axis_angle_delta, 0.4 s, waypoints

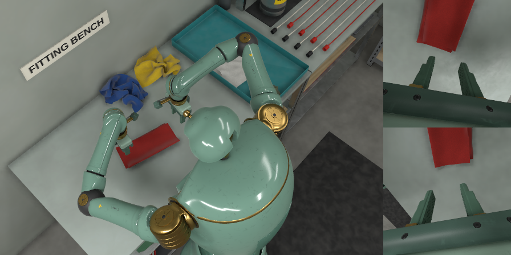R 462 -155 923, 1 2 -100, 98 -18 1, 46. L 530 89 904, -1 -1 -100, -98 21 1, 43. Base. Camera -143 450 2330, 33 -37 -87, -74 -67 1

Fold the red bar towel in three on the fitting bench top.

right position: 0.0 0.0 0.0; rotation: -0.18 -0.75 0.64 0.2
left position: 4.6 -1.8 -8.0; rotation: 0.18 0.34 -0.92 4.6; gripper: 3.6
base: 0.0 0.0 0.0
